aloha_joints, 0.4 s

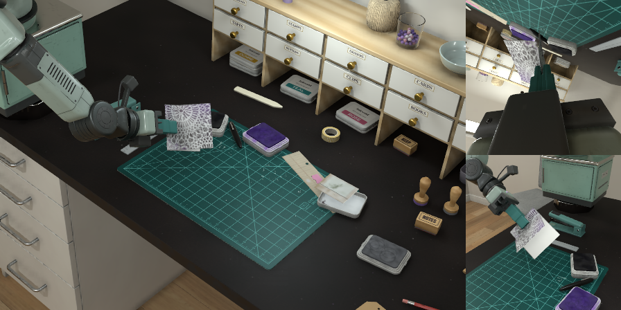R joints 44 69 39 106 38 36 3, 463 54 124, 10 86 -50, -83 -20 -52, 2. Camera 1435 -907 1180, -49 60 -64, 75 66 4
[0.762, 1.197, 0.681, 1.847, 0.666, 0.637, 0.056, 0.02]

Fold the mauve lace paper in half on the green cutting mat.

[0.729, 1.200, 0.636, 1.833, 0.762, 0.692, 0.261, 0.00]
